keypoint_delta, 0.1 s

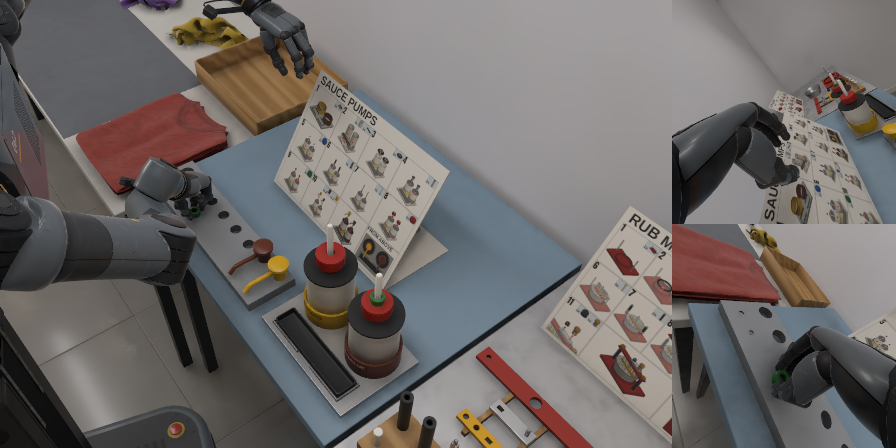R -329 1066 1026, 0 100 0, 34 0 94, 17, tips 17 28 124, 25 61 125, 6 63 124, -13 40 62. L -92 766 1135, 28 93 -24, -71 37 60, 40, tips 16 -18 124, 26 -75 125, 6 -75 125, -13 -40 67. Base. Camera 1967, 0 74 68, 100 0 0

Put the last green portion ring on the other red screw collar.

R500500500505500514495500486t501511497i499492498m500494498r500500498 L500500500497502503503498497t500500500i500500500m500500500r500500500 B500500500
